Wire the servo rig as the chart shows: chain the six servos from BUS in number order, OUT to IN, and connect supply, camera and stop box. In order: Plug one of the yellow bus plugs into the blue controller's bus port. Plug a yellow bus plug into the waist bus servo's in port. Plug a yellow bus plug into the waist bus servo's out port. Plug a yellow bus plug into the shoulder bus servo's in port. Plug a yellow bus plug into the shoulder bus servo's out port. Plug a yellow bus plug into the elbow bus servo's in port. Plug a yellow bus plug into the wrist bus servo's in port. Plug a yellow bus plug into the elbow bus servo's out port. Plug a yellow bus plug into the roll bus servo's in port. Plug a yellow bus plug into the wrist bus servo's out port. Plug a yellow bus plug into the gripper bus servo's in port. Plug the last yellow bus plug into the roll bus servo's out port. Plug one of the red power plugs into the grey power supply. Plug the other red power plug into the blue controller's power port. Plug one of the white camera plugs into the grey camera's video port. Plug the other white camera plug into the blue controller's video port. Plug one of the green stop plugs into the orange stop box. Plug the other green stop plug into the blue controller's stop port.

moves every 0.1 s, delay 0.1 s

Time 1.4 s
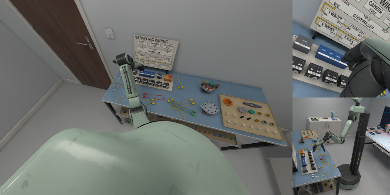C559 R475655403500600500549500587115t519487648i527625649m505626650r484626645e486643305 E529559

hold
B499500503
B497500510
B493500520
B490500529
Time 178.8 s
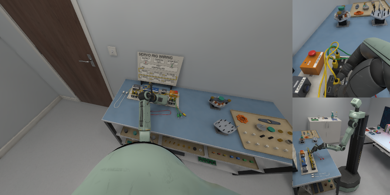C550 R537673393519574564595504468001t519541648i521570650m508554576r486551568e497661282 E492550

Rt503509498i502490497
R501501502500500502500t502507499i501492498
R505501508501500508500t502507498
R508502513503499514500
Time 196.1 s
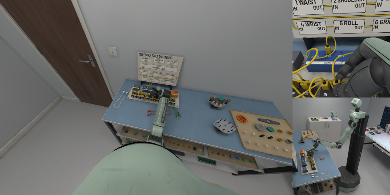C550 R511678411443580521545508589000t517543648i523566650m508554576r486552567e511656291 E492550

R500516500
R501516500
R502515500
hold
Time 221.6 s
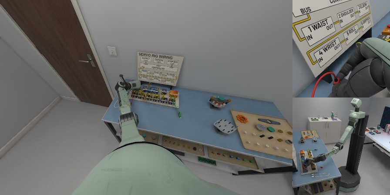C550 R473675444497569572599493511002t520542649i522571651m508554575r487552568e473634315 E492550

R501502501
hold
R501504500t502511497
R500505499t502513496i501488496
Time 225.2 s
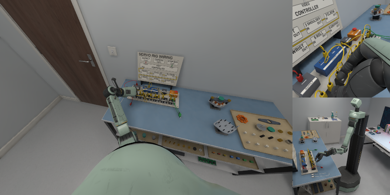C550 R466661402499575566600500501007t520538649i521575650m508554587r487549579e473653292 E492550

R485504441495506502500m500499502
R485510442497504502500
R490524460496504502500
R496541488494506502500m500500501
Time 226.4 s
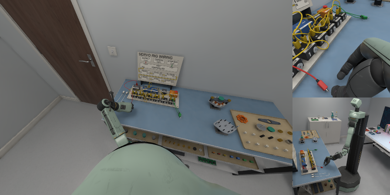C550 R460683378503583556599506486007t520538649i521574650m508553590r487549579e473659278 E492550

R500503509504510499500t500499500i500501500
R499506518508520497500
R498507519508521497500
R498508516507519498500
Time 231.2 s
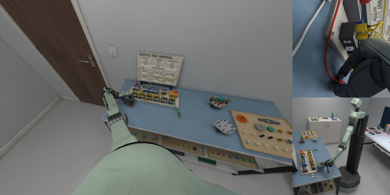C550 R464691389555574460561497579000t518543648i524567650m508553580r487550572e458630313 E492550

R500500501500500500500t506527489m500501497r500501497
hold
R500500500
R500500500t507527489m500500499r500501499
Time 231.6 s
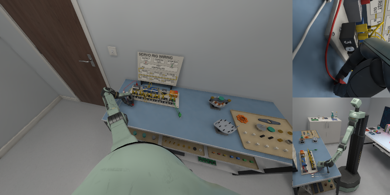C550 R465691389555573460561497579000t518543648i522567650m508554577r487551568e458630312 E492550

Rt506523491i504476489
Rt502510497i501490496
Rt499500500i500501500m500500501r500499501
Rt500499500
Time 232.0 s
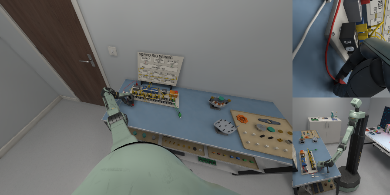C550 R465691389555574460561497579000t518543648i522568650m508554576r487552568e458630312 E492550

hold
Rt500499500i500500499
Rt500498500i500502500
Ri500502500
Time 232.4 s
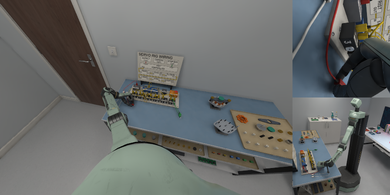C550 R464691389555574460561497579002t518540648i522570650m508554577r487551569e458630312 E492550

Ri500502500
R499501500
R498502500500500501500
hold
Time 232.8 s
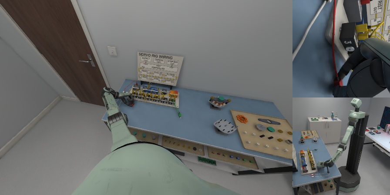C550 R464691389555574461561497579005t518539648i522572650m508554577r487551569e458630312 E492550

Ri500499500
hold
Ri500498500
hold
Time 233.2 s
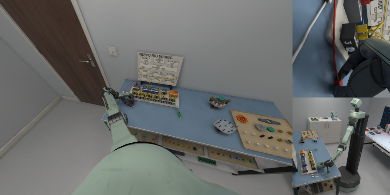C550 R464691389554574461561497579005t518539648i522572650m508554577r487551569e458630312 E492550

hold
hold
Rt502500501m500498510r500498509
Rt502503501i500496500m500498513r500498511
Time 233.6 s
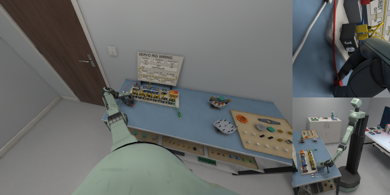C550 R464691390554574461561497579005t518539648i521572650m508554577r487550569e458630312 E492550

Rt501504500
Rt501506500i501495500
Rt501509497i501491497m500501500
Rt502519493i503481492m500500497r500500497
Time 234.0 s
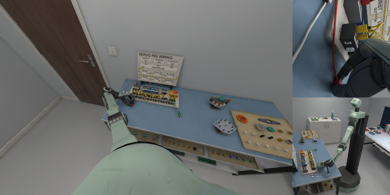C550 R464691390554574461561497579001t519541649i521570651m508552590r487549579e458630312 E492550

Rt504528488i506471486m500499496
Rt504528489m500500496r500500496
Rm500500496r500500497
Rt506527489m500500496r500500497
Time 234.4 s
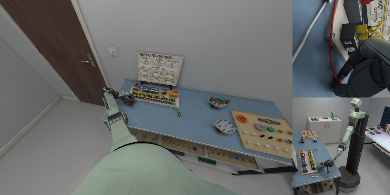C550 R464691390554574461561497579000t517544648i522568649m508552585r487549576e458630312 E492550

Rm500500496r500500497
R500500499t508528489m500500496r500501497
R501488500502501501500
R503471501505503502500t508523492i504478491m500500496r500501497
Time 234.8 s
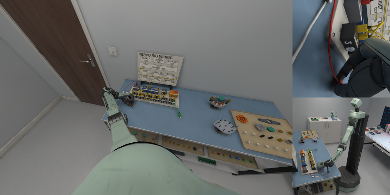C550 R464691389554574461562497579000t516544648i522567649m508552580r487549572e458630312 E492550

R506460504511507504500t507516495i503485495r500501497
R509456506516511506500t507519493i503482493m500501497r500501497
R512455508519513507500t507523491i504478490r500501498
R515456511523514509500t507526490i504475489m500502499r500501498
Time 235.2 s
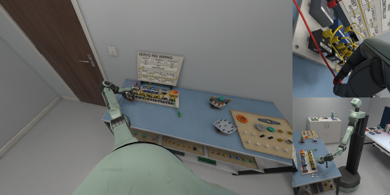C550 R466674392543585471571487569000t518543648i522568650m508553577r487551568e461635309 E492550

R518457513527515510500t507528489i505473488m500501499
R525462520530520511500
R533469529532525513500
R536482534532525514500t508528488
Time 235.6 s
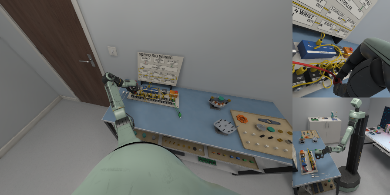C550 R475656401524597502589478539000t518543648i523567650m508554576r487551567e467638310 E492550

R536494535532522513500
R535504533531520511500
R533511532529519510500
R530518531528518510500
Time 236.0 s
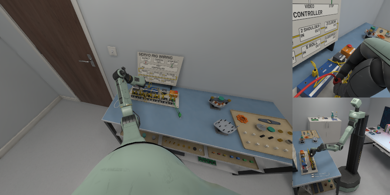C550 R490655418512590541599488497000t518544648i523567650m508554576r487551567e475637313 E492550

R524529528525516509500
R518537524521514508500
R508535519515509506500
R501527513509505503500
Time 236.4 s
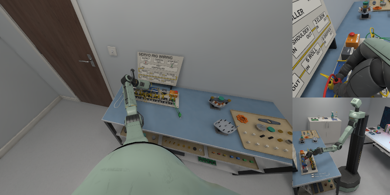C550 R500667431514573567596507473000t518544648i523568650m508554576r487551567e480637314 E492550

R498515506504502501500t509528489
R498505501t505529489i504472487
Rt504526490i504474488
Rt503519494i502481493m500500499r500501500
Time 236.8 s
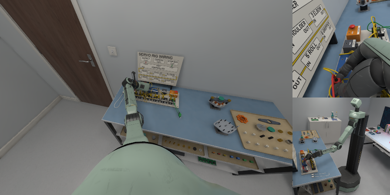C550 R500672434515569571595510470000t517544648i523568650m508554576r487551567e480636316 E492550

R500501500500500500500t504512497i501487496
hold
Rt505513496m500500501
Ri502487495
